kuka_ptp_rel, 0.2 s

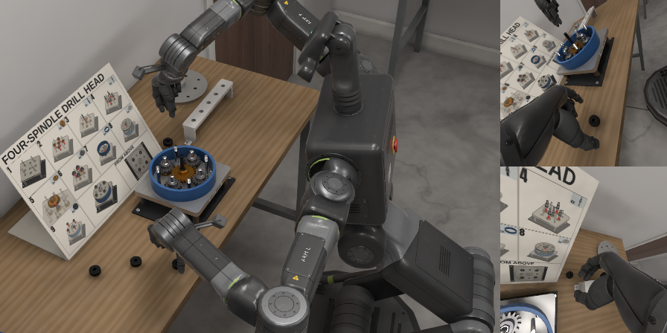R joints 131 20 -108 93 -84 93 -67, 521 -83 156, -14 14 -98, 68 -70 -20, 26, tips 15 27 124, 24 67 125, 6 67 125, -10 40 66, -22 40 59. L joints 114 88 -103 123 109 -58 -29, 387 295 54, 0 0 -100, -50 86 0, 55, tips 15 1 125, 15 -94 126, 6 -43 74, -10 -40 66, -21 -39 60. Torso joints 186. Camera -45 1357 1391, 17 -71 -68, -97 -23 0

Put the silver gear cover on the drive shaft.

R: PTP_REL {A1 1.24, A2 4.42, A3 -2.20, A4 3.48, A5 -3.22, A6 -0.35, A7 0.03}
R: GRIP(32.6)
R: SET_thumb({thumb_x -0.1, thumb_y -2.8, thumb_z 0.0})
R: SET_index({index_x 0.0, index_y 2.4, index_z 0.0})
R: SET_middle({middle_x 0.0, middle_y 2.9, middle_z 0.0})
L: PTP_REL {A1 -0.20, A2 0.05, A3 -0.19, A4 -0.02, A5 -0.14, A6 0.32, A7 -0.21}
L: GRIP(50.9)
L: SET_thumb({thumb_x 0.1, thumb_y -1.4, thumb_z 0.0})
L: SET_index({index_x 0.1, index_y 3.8, index_z -0.2})
